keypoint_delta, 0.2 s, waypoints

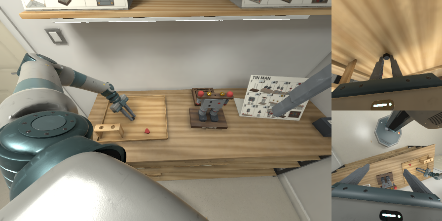R 298 220 145, -18 98 8, -92 -19 35, 128. L -242 764 552, 46 87 -18, 37 0 93, 24. Base. Head 36 51. Camera 1580, 0 78 63, 100 0 0

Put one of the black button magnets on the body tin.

R500500500 L515488512496501492503501509 B500500500
